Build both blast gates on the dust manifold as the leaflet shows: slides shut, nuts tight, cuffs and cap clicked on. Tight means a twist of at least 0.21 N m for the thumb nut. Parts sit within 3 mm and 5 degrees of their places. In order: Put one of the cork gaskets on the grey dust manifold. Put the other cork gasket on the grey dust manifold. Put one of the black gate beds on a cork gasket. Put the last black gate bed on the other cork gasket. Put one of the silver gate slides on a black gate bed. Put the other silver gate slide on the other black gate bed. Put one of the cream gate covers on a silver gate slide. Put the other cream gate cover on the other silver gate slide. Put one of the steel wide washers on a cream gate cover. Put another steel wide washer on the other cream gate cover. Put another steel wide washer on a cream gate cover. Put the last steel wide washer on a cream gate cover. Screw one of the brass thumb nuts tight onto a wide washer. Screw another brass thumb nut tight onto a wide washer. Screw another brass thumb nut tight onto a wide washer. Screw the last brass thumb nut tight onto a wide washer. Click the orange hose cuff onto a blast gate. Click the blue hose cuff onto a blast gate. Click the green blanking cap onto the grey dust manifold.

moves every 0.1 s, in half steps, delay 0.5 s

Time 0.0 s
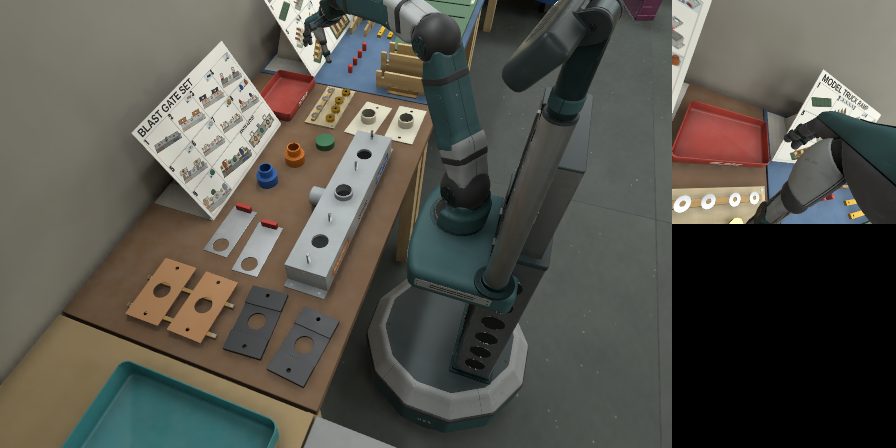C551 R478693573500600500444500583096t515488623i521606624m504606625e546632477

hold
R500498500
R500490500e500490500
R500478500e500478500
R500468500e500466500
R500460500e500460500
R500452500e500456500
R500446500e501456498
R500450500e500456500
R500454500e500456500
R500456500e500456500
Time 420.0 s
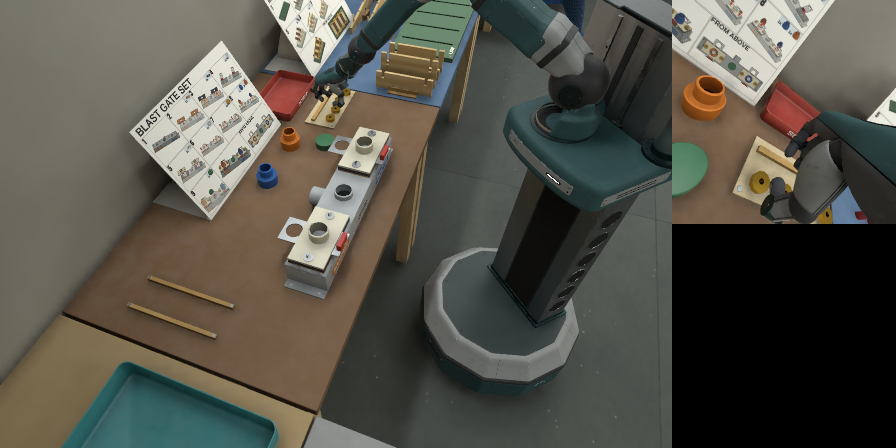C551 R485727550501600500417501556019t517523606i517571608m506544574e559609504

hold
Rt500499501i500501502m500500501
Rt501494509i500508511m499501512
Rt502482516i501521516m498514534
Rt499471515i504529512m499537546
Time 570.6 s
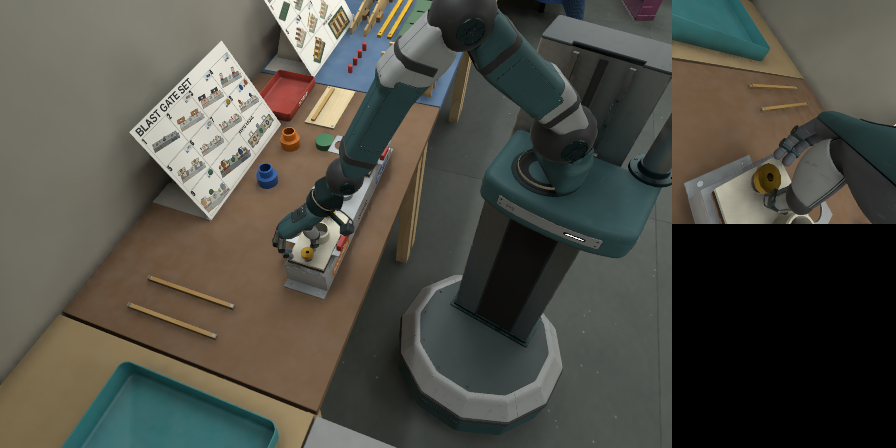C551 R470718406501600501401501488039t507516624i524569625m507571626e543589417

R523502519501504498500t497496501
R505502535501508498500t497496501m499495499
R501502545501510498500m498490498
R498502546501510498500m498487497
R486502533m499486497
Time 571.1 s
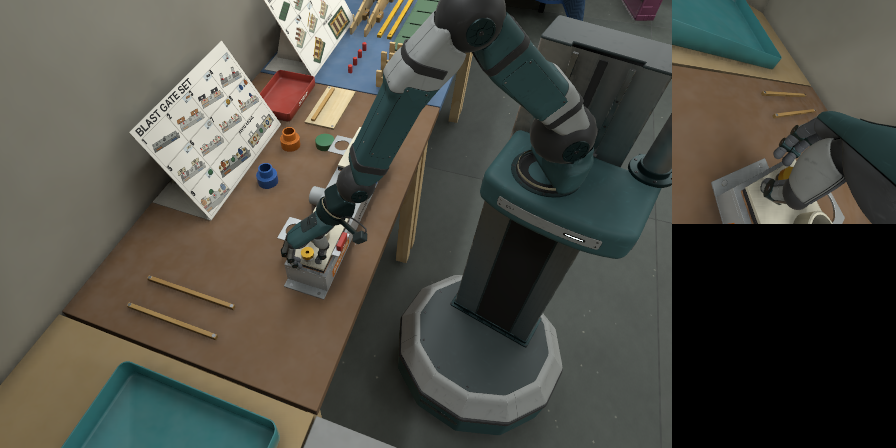C551 R476718401500600500401500485029t519527624i524570625m507571626e545588416

R467502514i497489499m500491497
R455500501500502500500i497489499m500501500
R457500493500500500500i499496500m500504501
R480500481500496500500i500501500
R503498469500494500500t501503499m500502501
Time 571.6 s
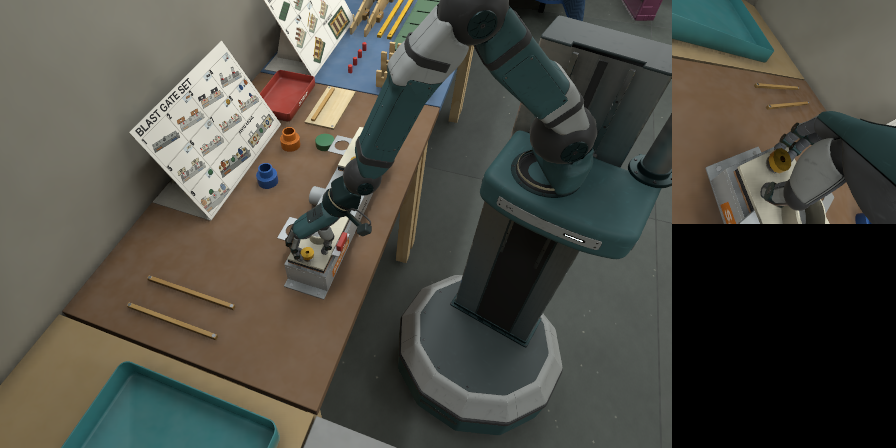C551 R477718409500600500400500491037t516523625i526579626m506570625e545587419

R503500459499492502500t504506499
R499500457499492502500t508508499
R512498473t510513499
R533500491500498500500t507515499
R547500503500498500500t504511499
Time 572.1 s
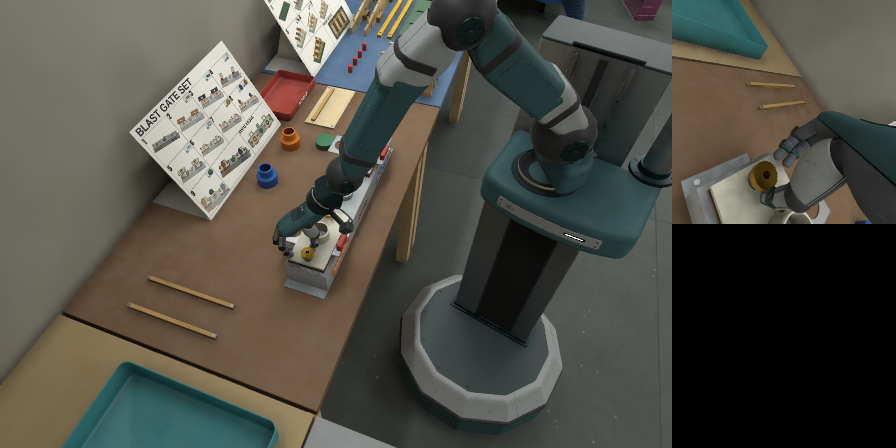C551 R470718408501600500401501489037t509518625i523569625m506570625e543589418

R545498506t499500500
R523500519500504500500t497496501
R505502535500508500500
R500502547500510497500m499490497
R500502547500510497500m499487497
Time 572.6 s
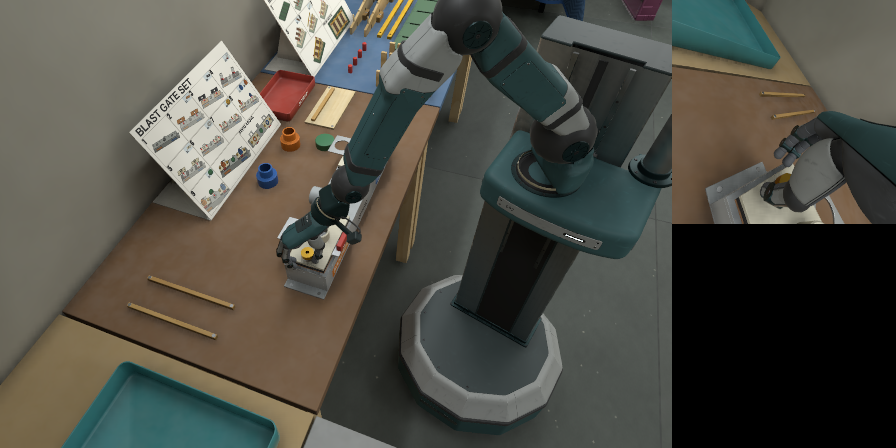C551 R475718401501600500401501485029t518526624i523570625m506570625e545588416

R486504533m499486497
R468504513i498489499m500492498
R454502498i499489499m500501501
R455500494i500496500m500504501
R480498483500496500500i500501500m500504501
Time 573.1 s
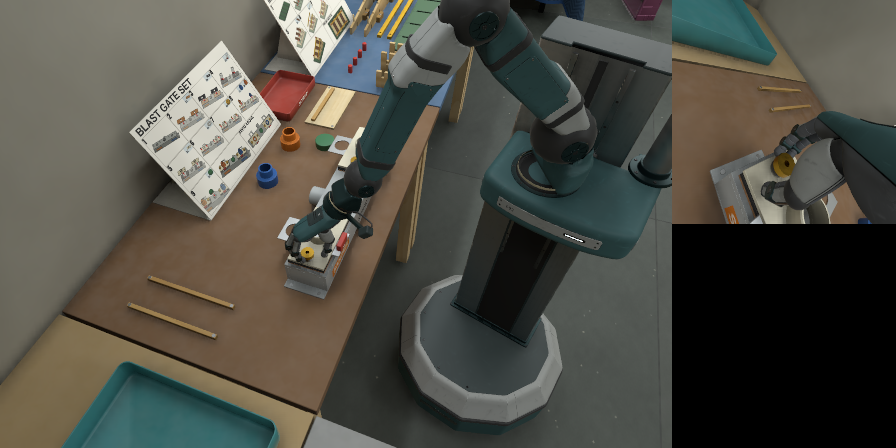C551 R477717407500600500401500489039t516523625i525579626m506577626e546586419

R503498469499494502500
R503500459499492502500t504506499i500502500
R499498457499492502500t509508499
R512498473499494502500t510512499
R530500492t507515498
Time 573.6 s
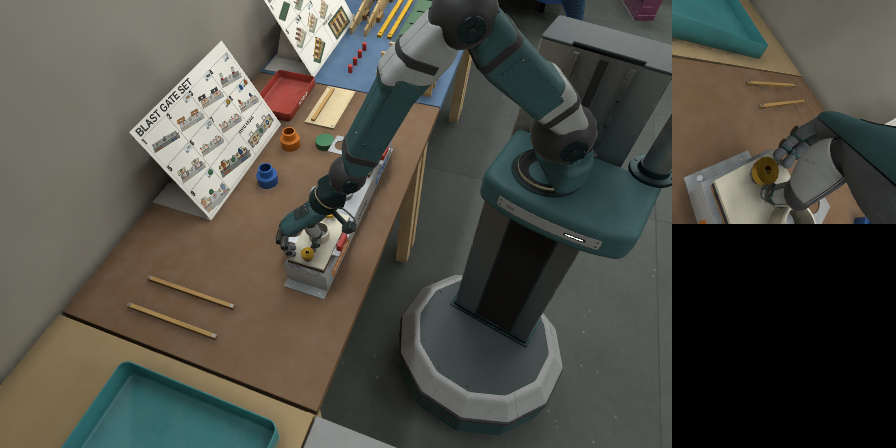C551 R469718409501600500400501491035t513518625i524568625m506569625e543590419

R531500500t503510498
Rt499500500
Rt497496501
hold
R503500500
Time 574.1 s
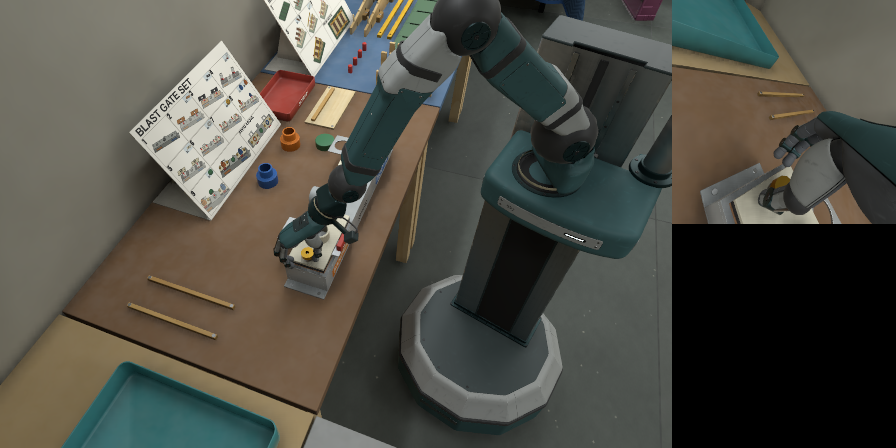C551 R471718401500600500401500485036t516519624i524570625m506570625e543589416

R517500501
R529500506
R522500521500504500500
R506500536501508498500
R500502547501510498500m499490498
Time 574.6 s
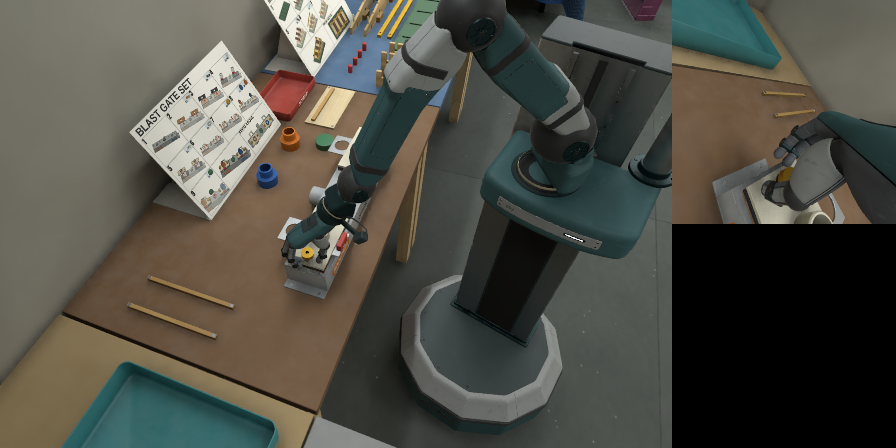C551 R475718401500600500401500485031t516524624i524570625m506570625e545588416

R497502547501510498500m498486497
R486502533m499486497
R468502513i497489499m499491498
R455502501i498489498m500501500
R455500494500500500500i499496499m500504501
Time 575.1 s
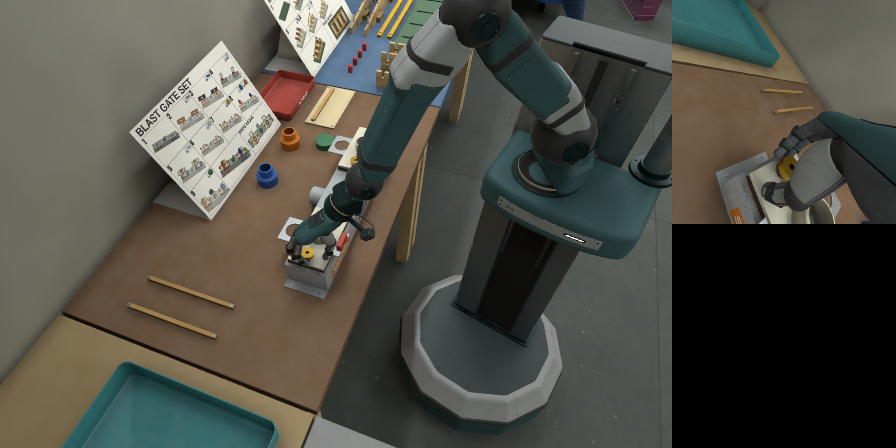C551 R478717405500600500401500488038t516524624i525573626m508581627e546586418

R478500482500496500500i500501500
R503498469499494502500i501503501
R505498460499492502500t505506500
R499498457499492502500t509508500
R513500472t510512500
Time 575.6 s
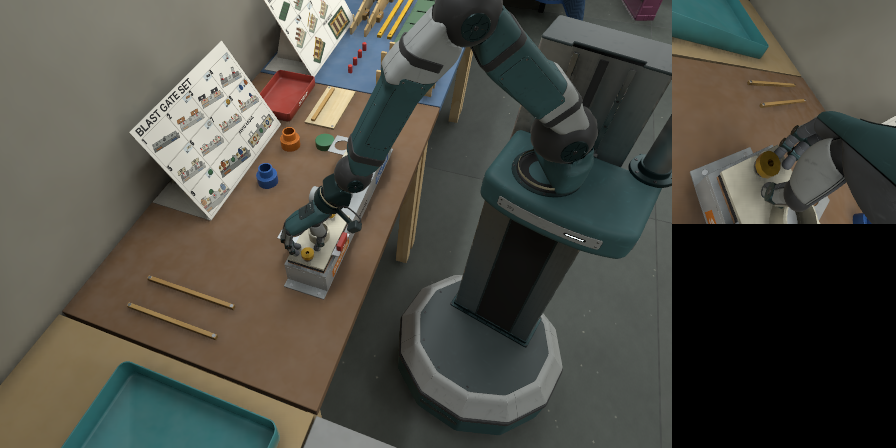C551 R471718410501600500400501491030t515522624i523568625m506567624e543589419

R533500491500498500500t507515499
R547500503500498500500t503509499
R545498506t499500500
R523500519500504500500t497496500
R505502535500508497500m500494499
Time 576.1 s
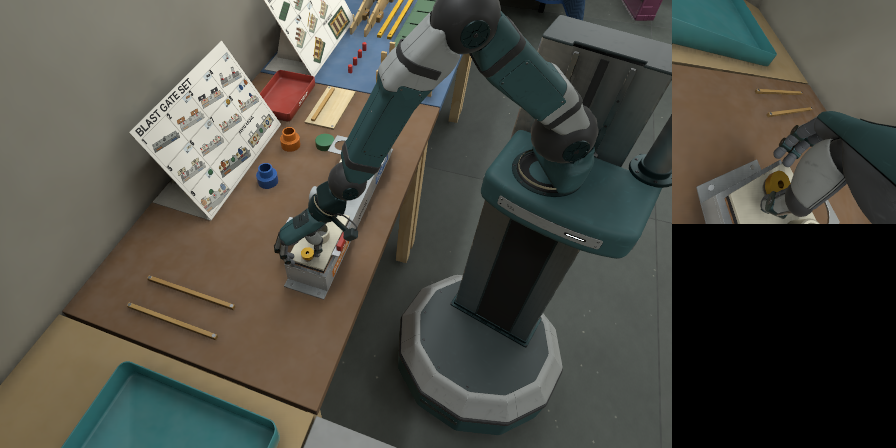C551 R471718402500600500401500485039t514516625i524571625m506570625e543589416

R500502547500510497500m499490498
R498504546500510497500t499499500m499486497
R486504533i498493499m499486497
R468502513i497489499m500491498
R456500500i498489498m500501500
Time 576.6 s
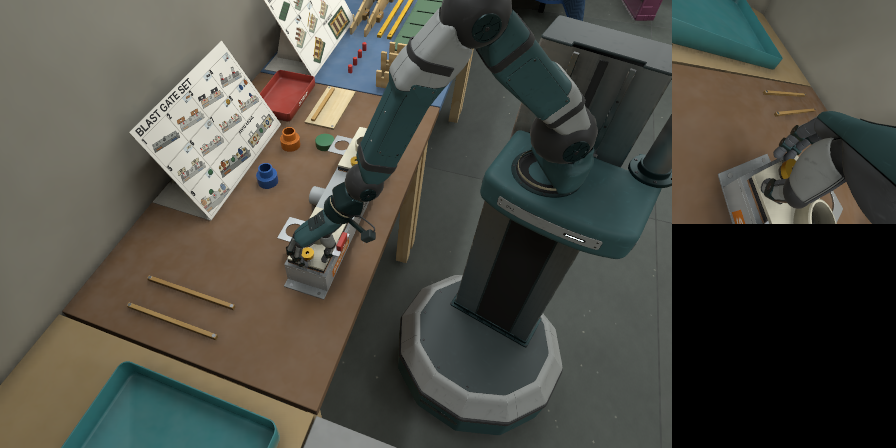C551 R478717403499600500401499486036t516525624i524571625m507580627e546586417

R457500493i499496499m500504501
R478500482500496500500i500501500m500505501
R502498470500494503500
R503500459499492502500t505506500
R500500456499492502500t509508500
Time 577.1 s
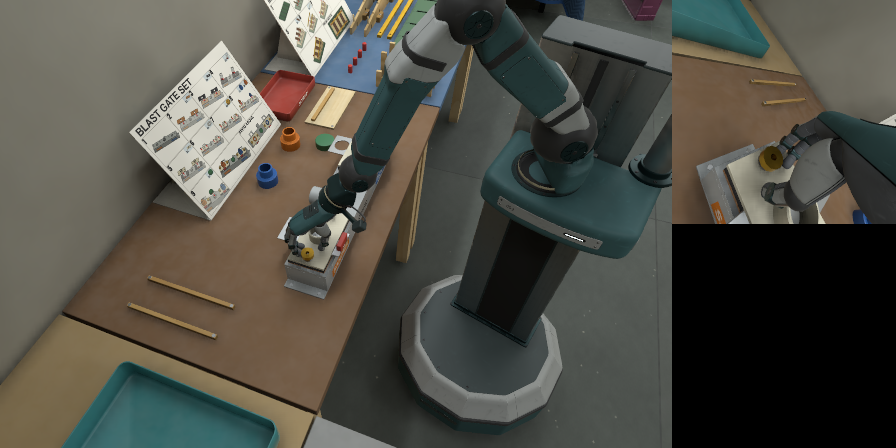C551 R473718410501600500400501491030t515523624i524570625m506565624e544589419

R513500472t510512499
R533500491500498500500t507515498
R547498503t502508499
R543498507t498499500
R523502519500504500500t497496501
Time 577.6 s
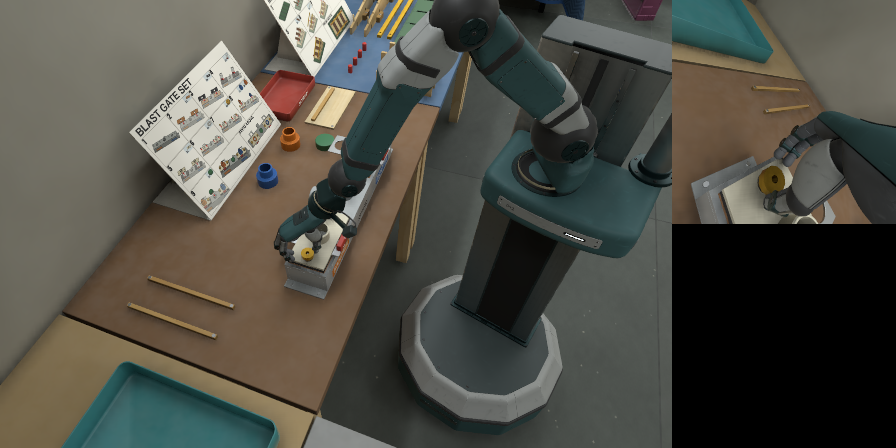C551 R471718403501600500401501486042t510513625i523570625m506570625e543590416

R506502534500508500500m500494499
R500502547501510498500m499490498
R499504548500510497500m498486497
R486504533500508497500m499486497
R468502513i498489499m500492498
